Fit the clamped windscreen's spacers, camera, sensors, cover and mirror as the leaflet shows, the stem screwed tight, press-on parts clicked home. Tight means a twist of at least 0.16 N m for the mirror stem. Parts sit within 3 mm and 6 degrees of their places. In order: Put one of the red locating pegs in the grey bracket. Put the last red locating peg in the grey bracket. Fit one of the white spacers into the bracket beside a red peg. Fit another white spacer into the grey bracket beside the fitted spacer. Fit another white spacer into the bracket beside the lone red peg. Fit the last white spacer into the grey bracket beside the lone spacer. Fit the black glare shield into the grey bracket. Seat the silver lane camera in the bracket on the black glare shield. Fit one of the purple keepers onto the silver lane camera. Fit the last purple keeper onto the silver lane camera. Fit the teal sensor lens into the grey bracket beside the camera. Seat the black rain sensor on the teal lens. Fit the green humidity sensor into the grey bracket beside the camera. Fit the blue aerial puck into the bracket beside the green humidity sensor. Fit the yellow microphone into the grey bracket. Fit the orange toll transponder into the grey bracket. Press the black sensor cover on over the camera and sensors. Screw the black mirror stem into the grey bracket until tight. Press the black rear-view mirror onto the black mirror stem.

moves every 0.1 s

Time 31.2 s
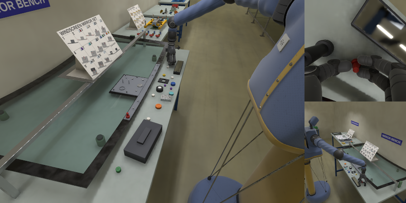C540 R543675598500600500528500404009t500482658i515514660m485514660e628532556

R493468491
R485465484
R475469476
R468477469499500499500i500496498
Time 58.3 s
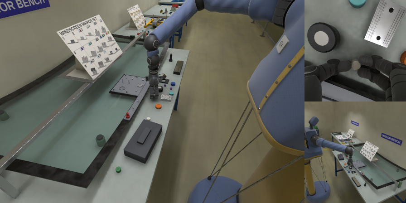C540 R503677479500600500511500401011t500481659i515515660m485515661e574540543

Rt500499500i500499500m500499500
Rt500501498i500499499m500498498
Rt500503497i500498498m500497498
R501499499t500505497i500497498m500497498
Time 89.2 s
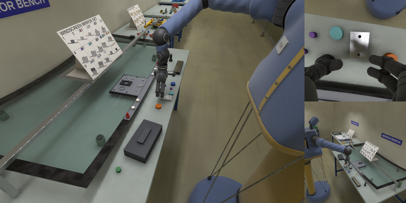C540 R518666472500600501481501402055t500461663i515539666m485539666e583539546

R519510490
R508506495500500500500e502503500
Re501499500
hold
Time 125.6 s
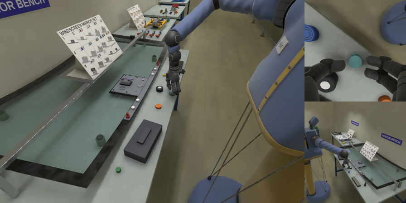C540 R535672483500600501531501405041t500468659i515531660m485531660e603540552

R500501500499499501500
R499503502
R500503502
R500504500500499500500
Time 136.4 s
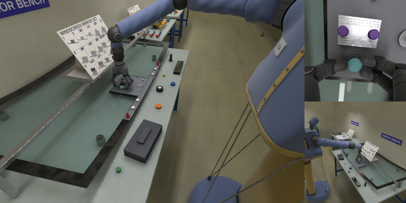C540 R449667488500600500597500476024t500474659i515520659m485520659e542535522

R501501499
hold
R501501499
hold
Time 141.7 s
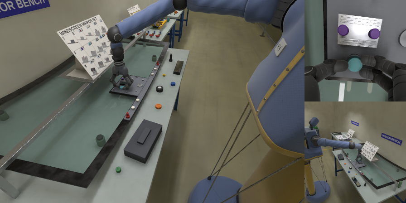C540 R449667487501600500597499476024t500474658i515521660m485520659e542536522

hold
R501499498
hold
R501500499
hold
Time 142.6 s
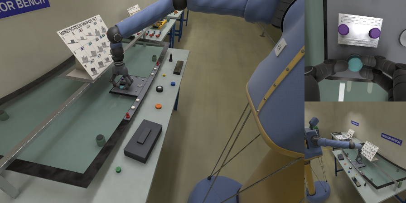C540 R449667487501600500597499476024t500474658i515521660m485520659e542536522

hold
hold
R501499498t500504499i500495498
hold
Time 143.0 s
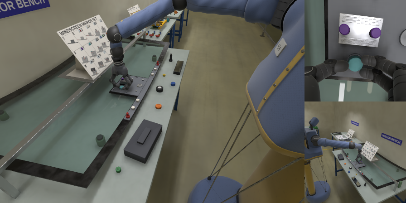C540 R448667487501600500597499476023t500475658i515521660m485520660e541536522

R501500499
hold
R500500498
hold
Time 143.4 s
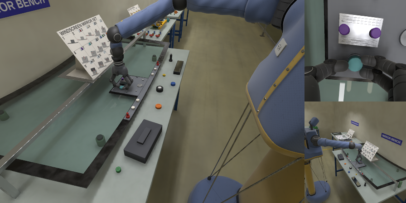C540 R448667487501600500597499476023t500475658i515521660m485520659e541536522

R500498500
hold
hold
R501499499
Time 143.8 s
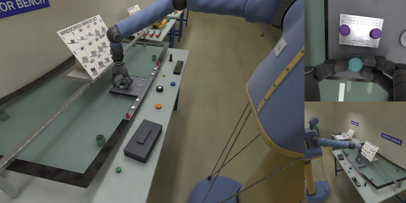C540 R448667487501600500597499477023t500475658i515521660m485520659e541536522

R501500499
hold
R500501499
R500500500
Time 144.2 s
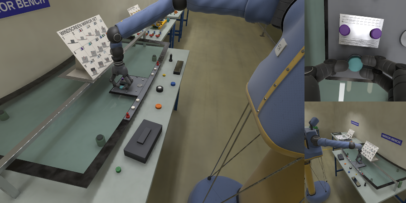C540 R448667487501600500597499476023t500475658i515521660m485520659e541536522

R501498501
R501498500
R501499499
R501500499
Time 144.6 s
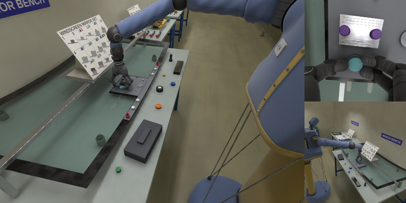C540 R448667488501600500597499477023t500475658i515521660m485520659e542536522

hold
R501501499
R501500500
R501499501
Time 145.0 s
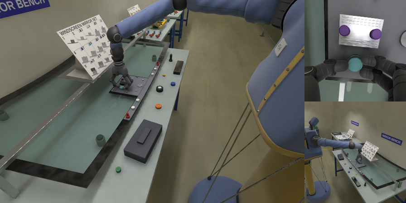C540 R448667488501600500597499477024t500475658i515521660m485520659e542536522

hold
R502499500
R502500499
hold
Ri500495498m500497500
R502499501
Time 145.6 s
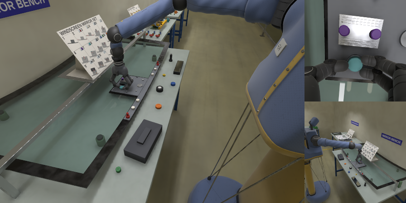C540 R448667488501600500597499477023t500474658i515521660m485520659e542536522

R502499500
hold
hold
R501500499
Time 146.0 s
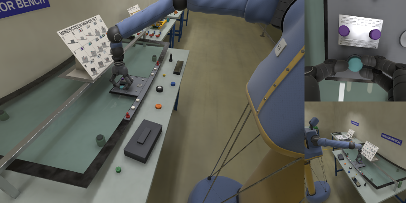C540 R448667488501600500597499477024t500475658i515521660m485520660e542536522

R501501499
hold
R503499500
R502499500
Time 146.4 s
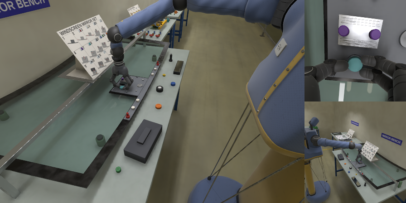C540 R449667488501600500597499477023t500474659i515521660m485520660e542536522

hold
R501500499
hold
hold
R502500500
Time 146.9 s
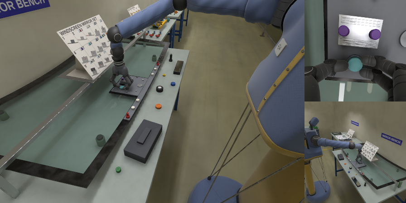C540 R449667488501600500597499477024t500474659i515521660m485520660e542536522

R504498500
hold
R501500499
hold
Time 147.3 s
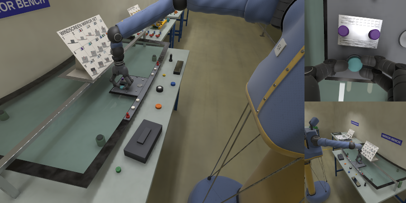C540 R449667488501600500597499477024t500474659i515521660m485520660e542536522

R501501499
hold
hold
R502499499
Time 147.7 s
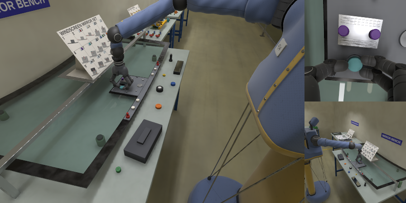C540 R449667488501600500597499477024t500474659i515521660m485520660e542537522

R504498499
hold
R505498499
R503497498
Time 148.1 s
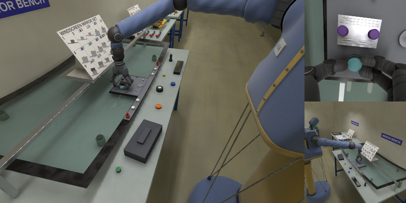C540 R449667488500600500597500477023t500473659i515520660m485519660e542536523

R501498498
R501500498i500497498
R501501499
R501501499
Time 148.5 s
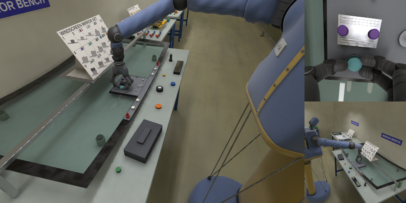C540 R449667488501600500597499476024t500473659i515520659m485519660e542536522

hold
R503499497
R502499498
hold
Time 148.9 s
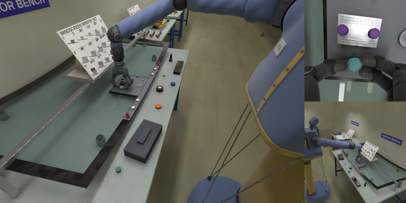C540 R449667487501600500597499477023t500473659i515520659m485519660e542536522

R501500499m500499499
hold
Rt500506498
R502499498
R502498497
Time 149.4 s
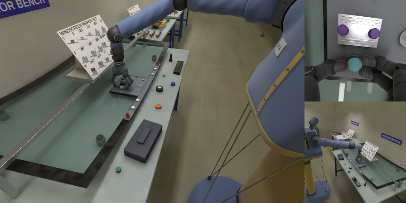C540 R449667487501600500597499476023t500474659i515520659m485519660e542537522

R501498498
R501499498
R501500498
hold
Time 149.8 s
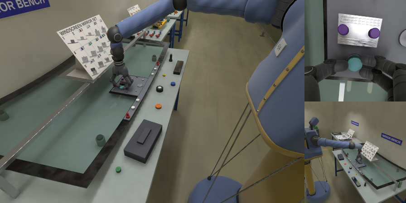C540 R449667487501600500597499476023t500474659i515521659m485519659e542537522

R501501498
R501500497
R501499497
R501499498
R501499499
hold
R501500499
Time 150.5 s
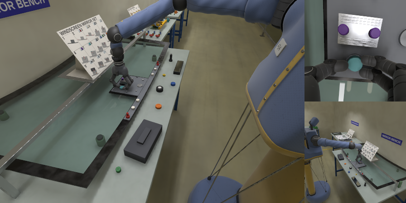C540 R449667487501600500597499476023t500474659i515521660m485519659e542537522

R501500498
R500499497
R500498498
R501499499
hold
R501500499
hold
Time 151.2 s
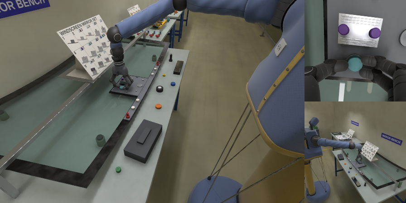C540 R449667487501600500597499476023t500474659i515521660m485520660e542537522

R501500498
R500499497
R499499497
R499498497
hold
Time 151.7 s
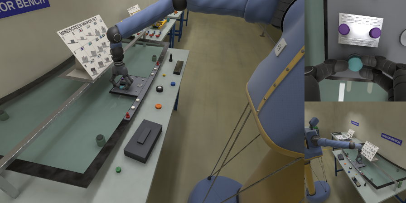C540 R448667487501600500597499476023t500475659i515522660m485520660e541537522

hold
R501498499
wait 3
R501498499
hold
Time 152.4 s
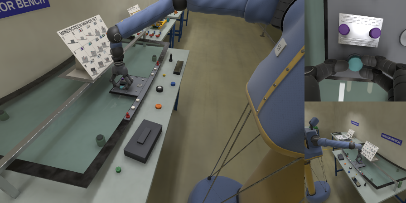C540 R448667487501600500597499477023t500475659i515522660m485520660e542537522

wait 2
Rt500504498
Rt500502499i500498499m500499499
Rt500499500i500501500m500501500
Rt500498500i500502500m500502500
Rt500497500i500503500m500503500
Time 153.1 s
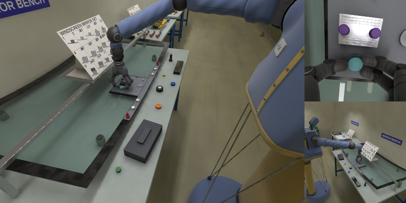C540 R448667487501600500597499476026t500473659i515523660m485521660e542537522

Rt500496500i500505500m500505500
Ri500505500m500507500
hold
hold
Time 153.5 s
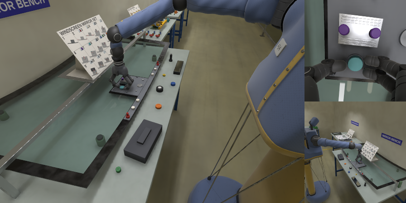C540 R448667487501600500597499476035t500470659i515528660m485528660e542537522

hold
hold
R500492498
R500485497501500501500
R500480497
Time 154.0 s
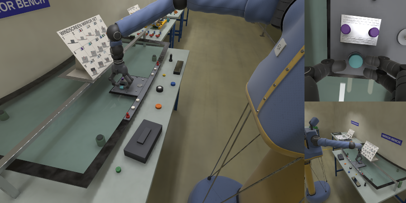C540 R448663487500600501597500476036t500470659i515528660m485529660e542535523

R501482498
R501488499
hold
R501498499
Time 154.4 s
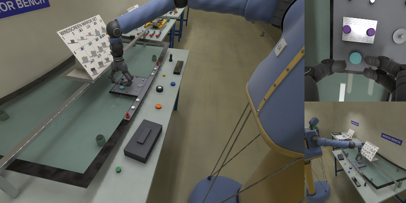C540 R448660487500600501597500476036t500470659i515528660m485529660e543533523

hold
hold
Rt500495505i500505505m500505505
R501498499t500480515i500522515m500522515
Rt500457519i500544519m500544519
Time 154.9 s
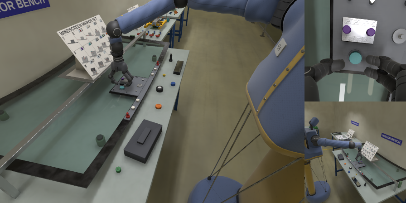C540 R448660487500600501597500476051t500463666i515536667m485536667e543533523

Rt500452512i500548512m500547512
Rt500464503i500538502m500538502
Rt500479498
Rt500490498i500509498m500509498
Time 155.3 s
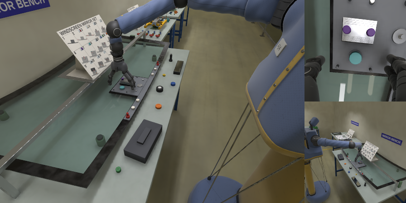C540 R448660487500600501597500476152t500412678i515587679m485587678e543533523

Rm500503500
Rt500502500i500497500m500497500
R503494499t500512500i500488500m500488500
R507490500t500512500i500488500m500488500
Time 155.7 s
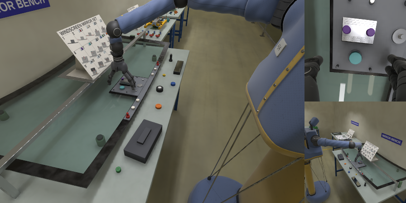C540 R448659487500600501597500476148t500413677i515584678m485584679e543533523

R515489501t500510500i500489500m500489500
R523492501500499499500t500507500i500489500m500489500
R530494502t500506500i500488500m500489500
R535496503500499500500t500506500i500489500m500489500
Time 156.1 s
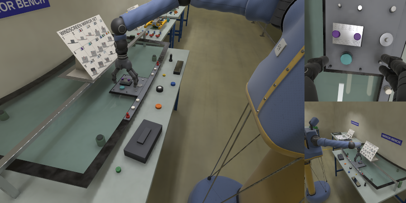C540 R457656488500600501597500477121t500425677i515569678m485569678e550531529

R537497504500499500500t500507500i500489500m500489500
R538498504500498499500t500507500i500488500m500489500e525498517
R537499503t500508499i500488500m500489500e524497516
R537499503500499499500t500509499i500488500m500488500
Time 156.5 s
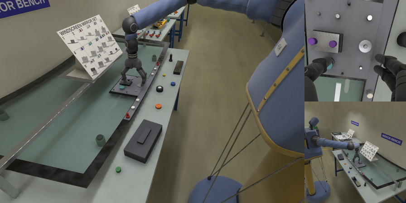C540 R472656490500600501598500479099t500434677i515555678m485556678e562530536

R537499504500499500500t500509500i500488500m500488500
R537500503t500509500i500489500m500488500
R538501503500498499500t500510500i500495500m500495500
R537501503500498499500t500509500i500496500m500495500
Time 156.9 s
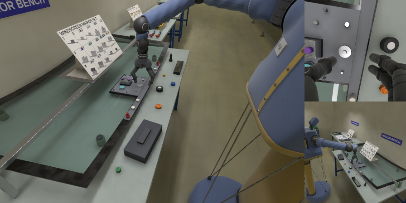C540 R488656492500600501598501481075t500445677i515542678m485543678e574531543

R537502504t500512500i500498500e529501513
R537503504500499500500t500501500i500497500e530500512
R537504503t500506499i500493499m500493499
R536506503500498499500t500504500i500500499m500500499
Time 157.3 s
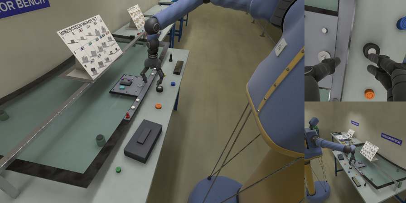C540 R503658494499600501598501483063t500453677i515539678m485539678e587531548

R531509503t500508499i500496499m500496499
R524511502t500502500i500503500m500503500
R515511500
R507510500i500503501
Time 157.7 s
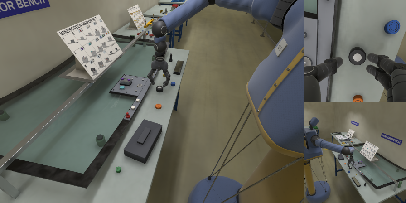C540 R513662495500600501599500484058t500459676i515539677m485539678e595533550

R503506499
R501502499500499500500
hold
R501498499
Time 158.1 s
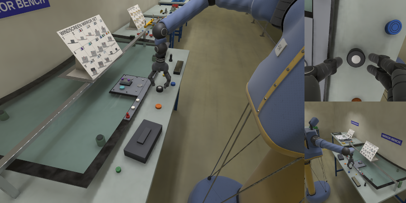C540 R514665495500600501599500485060t500458676i515541678m485540678e595534550

hold
hold
R499505499499500500500
R499512499
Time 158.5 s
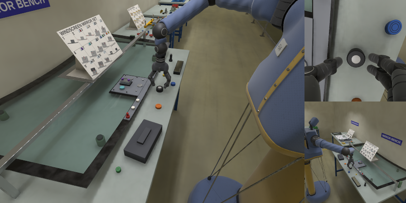C540 R514665495500600501599500485060t500458676i515541678m485540678e595535550

R499515499
R500513499
R501507499
hold
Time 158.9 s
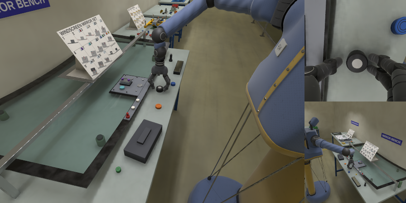C540 R513671495501600500599499485060t500458676i515540678m485540678e593537550

hold
Rt500504501i500495500m500496501
hold
Rt500505500i500495500m500495500
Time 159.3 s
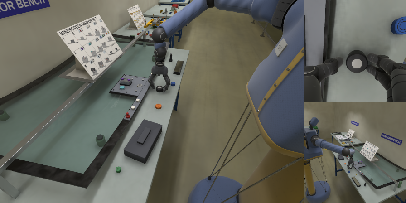C540 R514671495500600500599500485054t500461677i515537678m485538678e593537550

Rt500506500i500495500m500494500
Rt500506500i500494500m500494500
Rt500505500i500494500m500495500
Rt500501500i500499500m500499500
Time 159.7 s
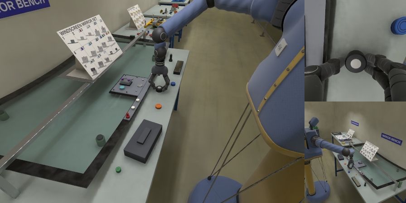C540 R514671495500600500599500485045t500465677i515533679m485533679e593537550

Rt500506498i500496499m500496499
Rt500511497i500493498m500493498
Rt500513496i500491497m500491497
hold
Rt500513497i500490498m500490498
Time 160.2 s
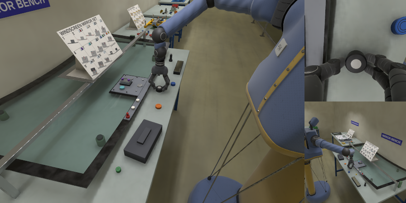C540 R514671495500600500599500485042t500467676i515532678m485532678e593537550

Rt500512497i500490498
hold
hold
R498489499e499493500
R492479498
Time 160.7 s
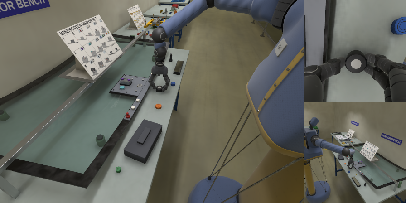C540 R513670495500600500599500485042t500467676i515532678m485532678e593536550

R478473496499500500500
R466474494
R456477493
R451480493
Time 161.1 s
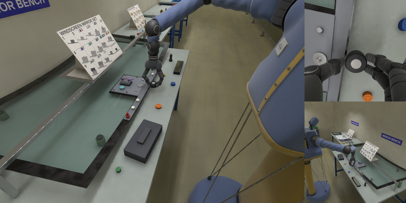C540 R500660494500600499599500485042t500467676i515532678m485532678e584532547

R450484493
R450486493
R450488493
R449489492
